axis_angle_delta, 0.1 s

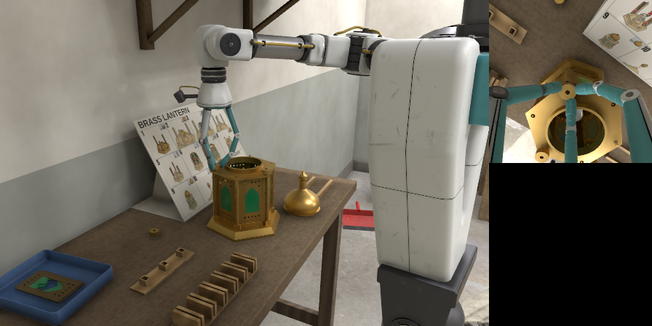R 557 -193 177, 0 1 -100, 27 -96 -1, 17, tips 0 -20 199, 11 7 200, -10 7 199. Base. Camera -82 499 511, 59 -74 -33, -79 -62 -1

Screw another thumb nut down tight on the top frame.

position: -0.3 0.0 0.0; rotation: 0.00 0.01 -1.00 25.0; gripper: 0.2; thumb: 0.0 1.3 -0.3; index: -1.6 -1.1 -0.7; middle: 1.3 -1.1 -0.6
base: 0.0 0.0 0.0
